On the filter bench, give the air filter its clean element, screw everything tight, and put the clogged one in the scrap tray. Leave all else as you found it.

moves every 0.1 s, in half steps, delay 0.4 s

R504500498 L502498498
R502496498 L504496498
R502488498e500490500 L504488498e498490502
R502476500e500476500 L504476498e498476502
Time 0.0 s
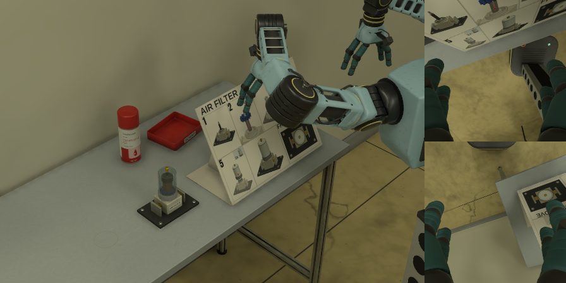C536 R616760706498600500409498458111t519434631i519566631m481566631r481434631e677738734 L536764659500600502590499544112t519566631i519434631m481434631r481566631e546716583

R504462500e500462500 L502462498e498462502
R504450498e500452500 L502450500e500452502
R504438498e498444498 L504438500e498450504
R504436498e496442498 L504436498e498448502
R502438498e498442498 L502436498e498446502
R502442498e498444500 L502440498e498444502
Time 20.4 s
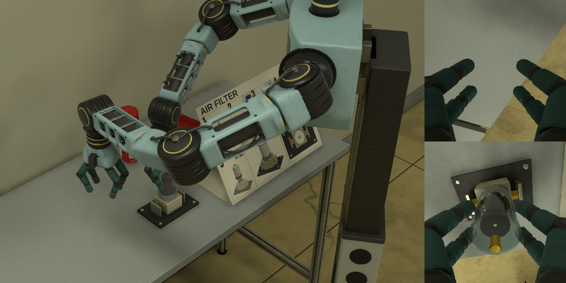C536 R469810630503600500593498538051t519466631i519533631m481535631r481466631e506716686 L435784588501600501595499468046t519531631i519469631m481469631r481531631e489717534

R503498501500654500500e506514501
R504498500500654500500
R503498501500654500500
R503500501500654500500e506514501
R501500502500652500500
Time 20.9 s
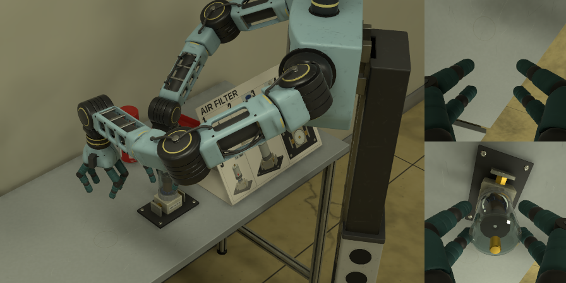C536 R469810632501600497576497435051t519466631i519534631m481534631r481466631e508719687 L435784588501600501595499468046t519531631i519469631m481469631r481531631e489717534

R501498502500652500500
R503498501500654500500
R504500502500654500500e510516501
R503500501500654500500
R503500501500654500500
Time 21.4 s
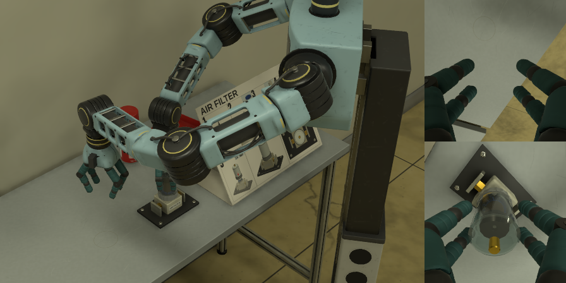C536 R471810632498600498477498403051t519467631i519534631m481534631r481466631e509722688 L435784588501600501595499468046t519531631i519469631m481469631r481531631e489717534

R503498501500654500500
R503498501501654502500e512520500
R503498501501654502500
R503500501501654502500
R503500501498654501500e512520500
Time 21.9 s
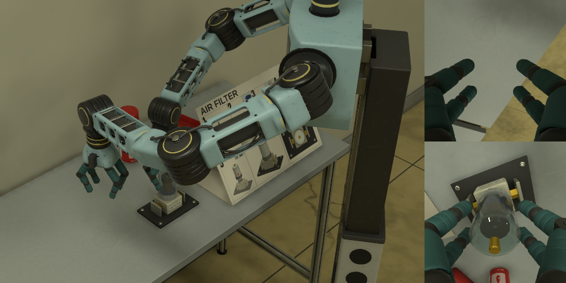C536 R472810630498600501403498476051t519467631i519534631m481534631r481466631e511726688 L435784588501600501595499468046t519531631i519469631m481469631r481531631e489717534

R503500501499652503500
R504500502501652502500
R503498501500654500500
R503498501500646500500e515522493
R503498501500604500500
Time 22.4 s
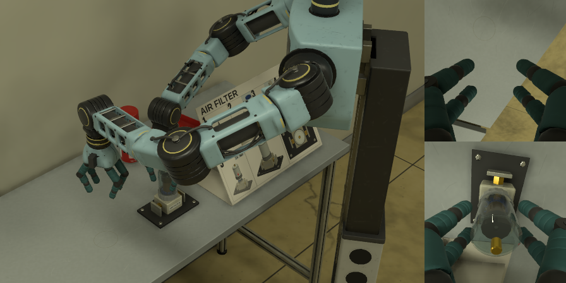C536 R472810629500600502435498576051t519467631i519534631m481534631r481466631e514730688 L435784588501600501595499468046t519531631i519469631m481469631r481531631e489717534

R503500501501558502500
R503500501
hold
hold
hold
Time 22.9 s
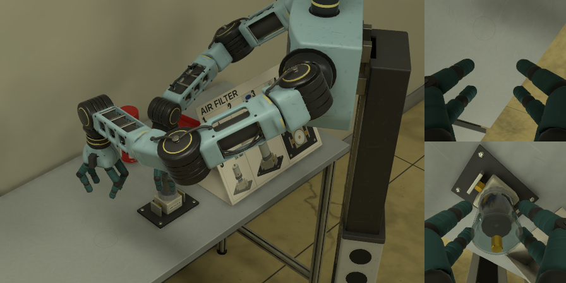C536 R470810629502600502516498599051t519467631i519534631m481534631r481466631e517734688 L435784588501600501595499468046t519531631i519469631m481469631r481531631e489717534

Rt500505500i500495500m500495500r500505500
R501500502
Rt500505500i500495500m500495500r500505500
Rt500506500i500495500m500495500r500505500
Rt500506500i500495500m500495500r500505500
R503498501500498500500t500506500i500495500m500495500r500505500
Rt500501500i500499500m500499500r500505500
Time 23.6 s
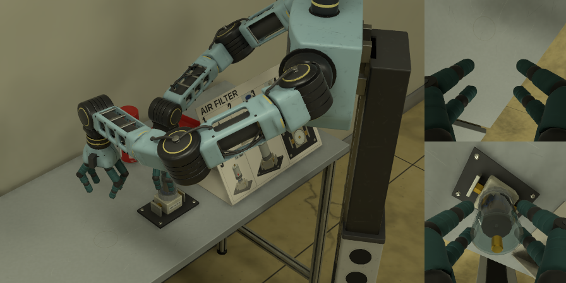C536 R470810629501600502519497598043t519471632i519530631m481530631r481470631e517735688 L435784588501600501595499468046t519531631i519469631m481469631r481531631e489717534

R503498501500490500500r500505500
R501498502500450500500t500503499i500497499m500497499r500502500
R501498502500404500500t500516495i500478493m500478493r500519493
R502498503500370500500t500527489i500461483m500462483r500535483e483476504
R502498503500354500500t500532484i500454473m500453473r500544473
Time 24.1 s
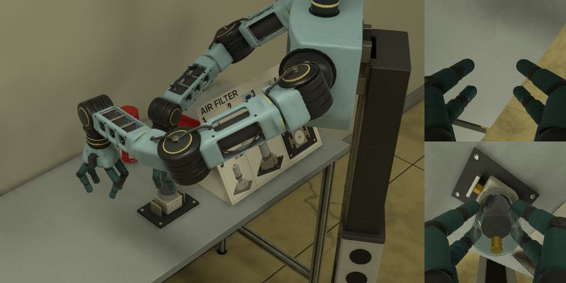C536 R470810629501600502518497598036t519475632i519528632m481527631r481475631e517734688 L435784588501600501595499468046t519531631i519469631m481469631r481531631e489717534

R501496502499348498500t499533483i500454471m500453471r500544471
R501496502499346498500t499532483e481474500
R501496502499346498500i500455472r500544471
R501496502500346500500
R501496502500346500500e486476497
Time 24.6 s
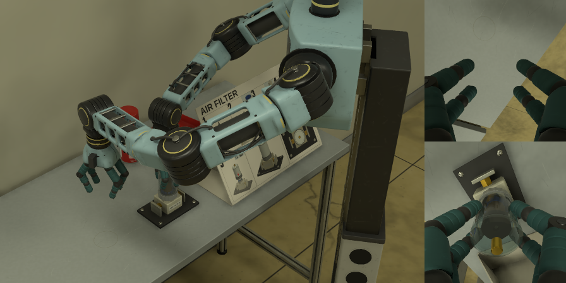C536 R471811629500600503447497585029t520478630i519524631m481524631r481478631e514731688 L435784588501600501595499468046t519531631i519469631m481469631r481531631e489717534

R500496500500346500500
R500496500499346498500
R502496499499346498500e488480496
R502496499499346498500
R502496499500346500500
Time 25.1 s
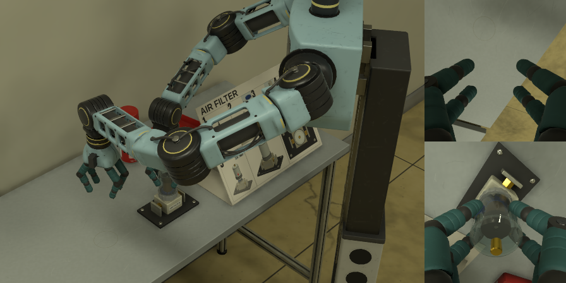C536 R472810630497600502400498491028t520479630i519524630m481524631r481478631e511726688 L435784588501600501595499468046t519531631i519469631m481469631r481531631e489717534

R502496499500346500500e487478494
R502496499500348500500
R502496499502346499500t498530485i501455472m501455471r501544471
R502496499502346499500
R502496499502346499500e491484489
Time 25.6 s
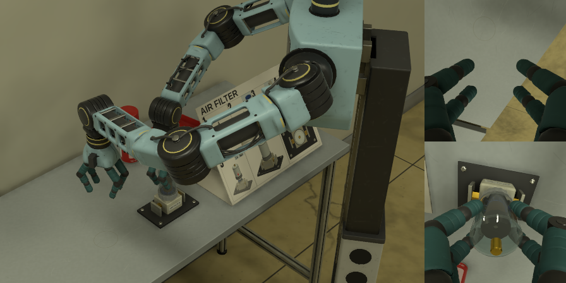C536 R471810632498600498463497407028t520479630i519524630m481524631r481478631e509722688 L435784588501600501595499468046t519531631i519469631m481469631r481531631e489717534

R502496499500346500500
R502496499500346500500
R503496501501346502500e492486491
R504496500501346502500
R504496500501346502500
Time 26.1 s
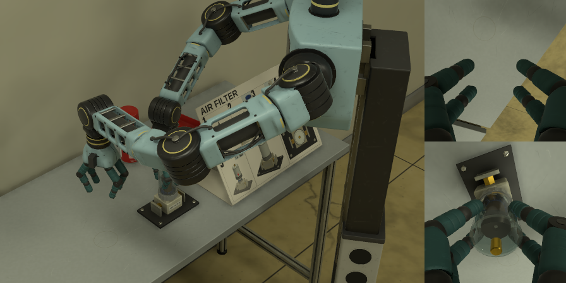C536 R469810632501600497565497424028t520479630i519523630m481524631r481478631e507719687 L435784588501600501595499468046t519531631i519469631m481469631r481531631e489717534

R504496500500346500500i501456472m501455471r501544471e492484491
R504496500500354500500i501456472m501455471r501544471
R504496500501396502500i501456472m501455471r501544471
R503496501501442502500t497530485i501456472m501455471r501544471
Ri501456472m501455471r501544471
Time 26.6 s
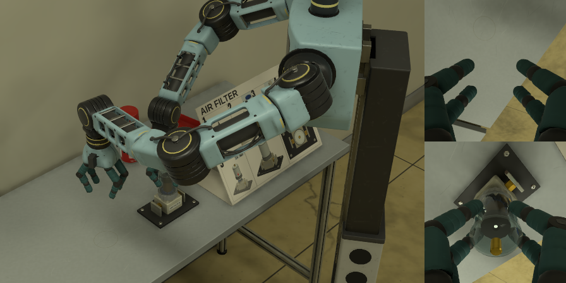C536 R468810630503600499597498524028t520479630i519523630m481524631r481478631e506716686 L434784588501600501595499468046t519531631i519469631m481469631r481531631e489717533

Ri502456472m502455471r501544471
Ri502456472m502455471r502544471
Ri502456472m502455471r502544471
Rt499516494i501475490m501474489r501526489
Rt501500500i500499500m500499500r500499500
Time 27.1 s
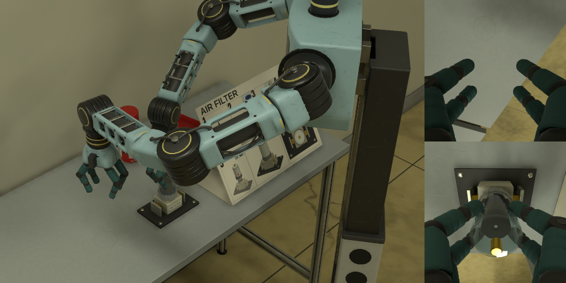C536 R469810629503600501568497573028t520479630i519524630m481524631r481478630e506715685 L435784588501600501595499468046t519531631i519469631m481469631r481531631e489717533

Rt500498500i500502500m500502500r500498500
Rt500496500i500504500m500504500r500496500
R504498502500528500500t499491500i500508500m500509500r500491500
R504498500500574500500t499490500i500510500m500509500r500490500
R504498500500616500500t499492500i500507500m500506500
R503500501500640500500t499497500i500503500m500502500r500497500e507512503
R502500503500650500500
R504500502500654500500i500499500
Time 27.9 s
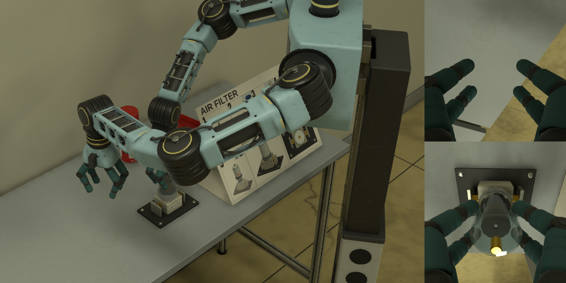C536 R469810629503600501574497567042t520471630i519530631m481530631r481471631e506715686 L435784588501600501595499468046t519531631i519469631m481469631r481531631e489717534

R503500501500654500500e504508502
R503498501500654500500
R503498501500654500500
R503498501500654500500
R503500501500654500500
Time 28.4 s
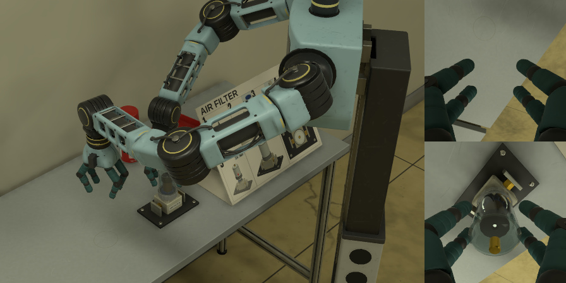C536 R469810631502600498597497474052t519466630i519534631m481534631r481466631e507718687 L435784588501600501595499468046t519531631i519469631m481469631r481531631e489717534

R503500501500654500500e507514500
R504500502500654500500
R503498501500652500500
R503500501500652500500
R501500502500654500500e510518501
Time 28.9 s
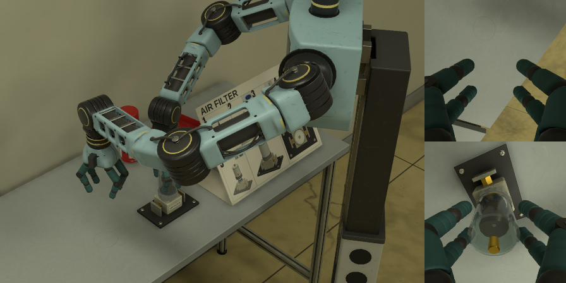C536 R471810632500600498521498402051t519466630i519534631m481534631r481466631e508721688 L435784588501600501595499468046t519531631i519469631m481469631r481531631e489717534

R501500502501654502500
R501498502501654502500
R503498501501654502500e510518501
R503500501500654500500
R503500501500654500500
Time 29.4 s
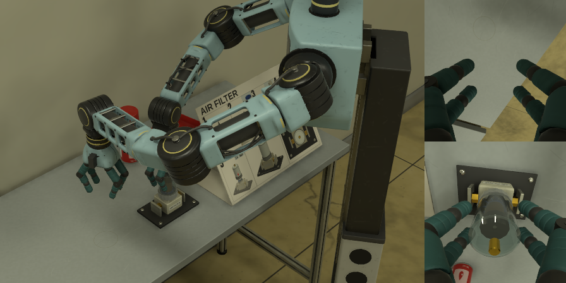C536 R472810631498600499422498437051t519466630i519534631m481534631r481466631e510724688 L435784588501600501595499468046t519531631i519469631m481469631r481531631e489717534

R503500501498654501500
R503500501501654502500e513520499
R501498502501652502500
R501498502501652502500
R501498502500654500500e517522496
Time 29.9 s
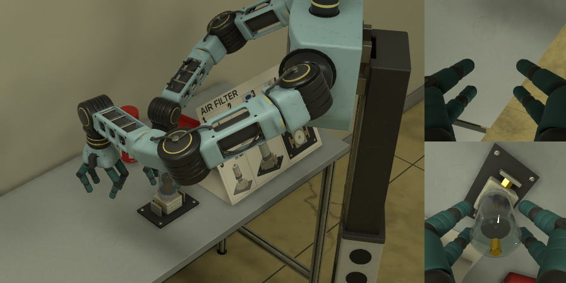C536 R472810629499600502409498541051t519466630i519534631m481534631r481466631e513729688 L435784588501600501595499468046t519531631i519469631m481469631r481531631e489717534

R504500502500628500500
R504500502500582500500
hold
hold
hold
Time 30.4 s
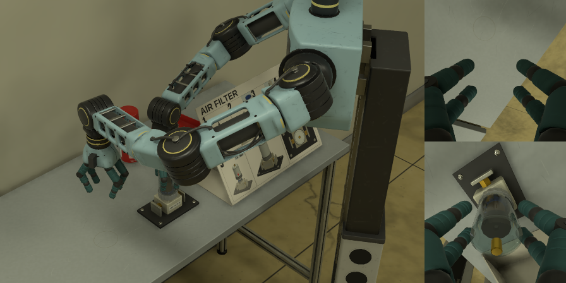C536 R470810628502600502494498600051t519466630i519534631m481534631r481466631e516733688 L435784588501600501595499468046t519531631i519469631m481469631r481531631e489717534

hold
Rt500505500i500495500m500495500r500505500
hold
Ri500495500m500495500
R501498502501498502500t500504500i500495500m500495500r500505500
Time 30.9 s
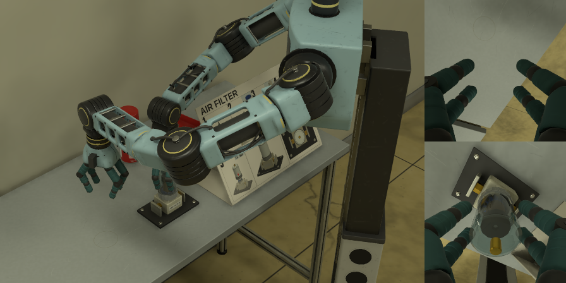C536 R470810629502600502519498598051t519466631i519534631m481534631r481466631e517734688 L435784588501600501595499468046t519531631i519469631m481469631r481531631e489717534

Rt500504500i500495500m500495500r500505500
Rt500504500i500495500m500495500r500505500
Rt500504500i500495500m500495500r500505500
R503500501498492501500t500504501i500501500m500500499r500499500
R503500501498450501500t500511497i500482494m500481494r500518494
R503500501500404500500t500522491i500464483m500464483r500536483e488482503
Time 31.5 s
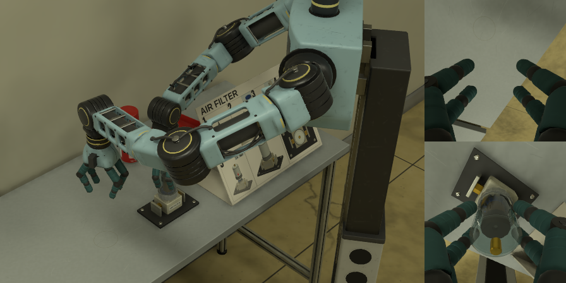C536 R470810629501600502518497598036t519474631i519527631m481527631r481473631e517734688 L435784588501600501595499468046t519531631i519469631m481469631r481531631e489717534

R502498503500368500500t500524489i500460480m500460480r500539480
R502496503500354500500i500461480r500539480
R501496502500348500500t499525488i500458476m500458476r500542476e482472502
R501496502500346500500t498528486i500455472m500456473r500545472
R501496502500346500500
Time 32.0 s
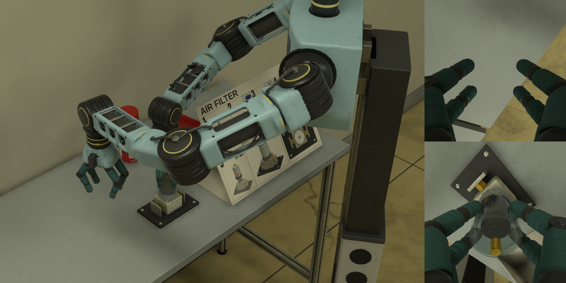C536 R471810629500600503476498597029t520478630i519524630m481524630r481476630e515732688 L435784588501600501595499468046t519531631i519469631m481469631r481531631e489717534

R501496502500346500500i500456472
R501496502500346500500e486476497
R501498502499348498500
R501496502499348498500
R501496502500346500500e487478494
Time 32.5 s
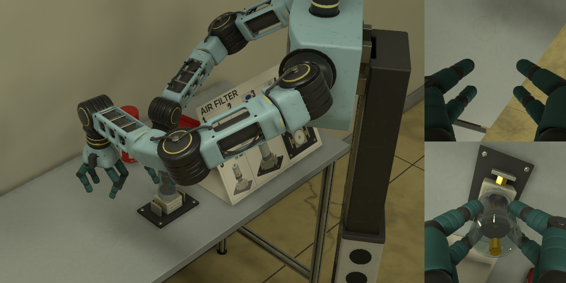C536 R472810630498600502403497524028t520478630i519523630m481523630r481476630e512728689 L435784588501600501595499468046t519531631i519469631m481469631r481531631e489717534

R501496502500346500500
R501496502500346500500
R501496502500346500500
R501496502500346500500e488480493
R501496502500346500500
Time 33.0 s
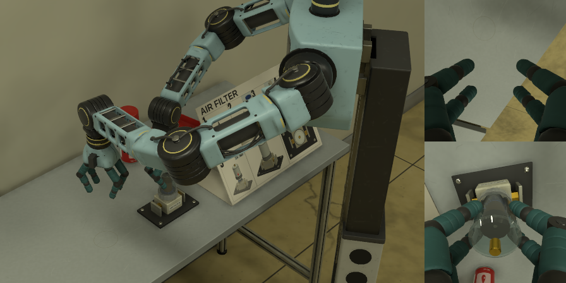C536 R472810632498600499435498424028t520478630i519523630m481523630r481476630e510723688 L435784588501600501595499468046t519531631i519469631m481469631r481531631e489717534

R501496502500346500500
R501496502500346500500
R501496502501346502500e490484492
R501496502501346502500
R501496502501346502500
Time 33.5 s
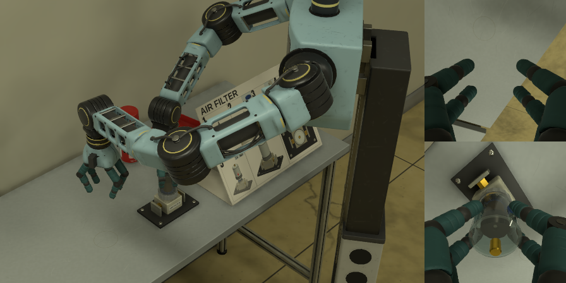C536 R470810632500600497538497407028t520478630i519523630m481523630r481477630e508720688 L435784588501600501595499468046t519531631i519469631m481469631r481531631e489717534

R503496501500346500500
R502496499500346500500e492484491
R502496499501346502500
R502496499501354502500
R503496501501396502500
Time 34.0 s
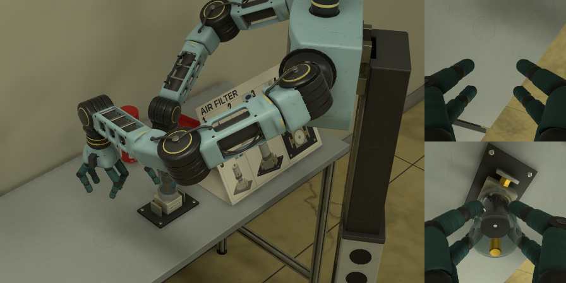C536 R469810631502600499600498491028t520478630i519523630m481523630r481477630e507717687 L435784588501600501595499468046t519531631i519469631m481469631r481531631e489717534

R503496501500442500500
hold
Rt498526488i501458476m501459476r501542476
Rt498520492i501465483m501466483r501535483
Rt498519493i501467484m501467485r501534484
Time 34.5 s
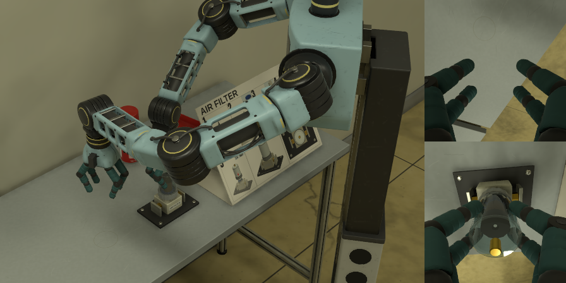C536 R469810630502600501570498571028t520478630i519523630m481523630r481477630e506715686 L435784588501600501595499468046t519531631i519469631m481469631r481531631e489717534

Rt499510497i501482494m501482494r501518494
Rt500501500i500499500m500499500r500501500
Rt500498500i500502500m500502500r500498500
Rt500496500i500503500m500504500r500497500
R503498501500528500500t499492500i500508500m500508500r500492500
R503498501500574500500t499490501i500509500m500509500r500491500e502502499
R503498501500616500500r500493500
R501498502500640500500t499496501i500503500m500503500r500497500
